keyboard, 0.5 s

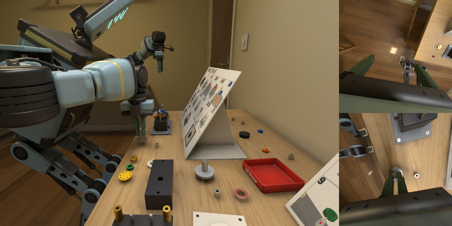R -120 247 546, 0 100 0, 100 0 -5, 11. L -63 49 1125, 0 100 0, -5 0 -100, 110. Base. Camera 297, -1 30 95, 100 5 0

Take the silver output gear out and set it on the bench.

R> a1 f8 w1 x3
